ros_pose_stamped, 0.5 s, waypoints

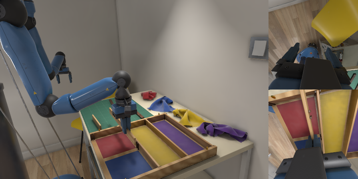R 425 -358 881, 1 0 -100, 100 0 1, 7. L 245 639 905, 0 1 -100, 92 -39 0, 94. Base. Camera 195 -1021 1286, 37 88 -31, 91 -41 -7
right_pose: {position: {x: 0.4250, y: -0.3581, z: 0.8812}, orientation: {x: 0.708, y: 0.706, z: 0.004, w: 0.001}}
right_gripper: {position: 0.0072}
left_pose: {position: {x: 0.2451, y: 0.6389, z: 0.9049}, orientation: {x: -0.833, y: -0.553, z: -0.001, w: 0.004}}
left_gripper: {position: 0.0940}
base: {forward: 0.0000, left: 0.0000, turn_left: 0.000}

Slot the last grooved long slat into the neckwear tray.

right_pose: {position: {x: 0.2975, y: -0.4736, z: 0.8691}, orientation: {x: 0.705, y: 0.709, z: 0.000, w: -0.001}}
right_gripper: {position: 0.0002}
left_pose: {position: {x: 0.2452, y: 0.6390, z: 0.9049}, orientation: {x: -0.833, y: -0.553, z: -0.001, w: 0.004}}
base: {forward: 0.0001, left: 0.0001, turn_left: 0.000}
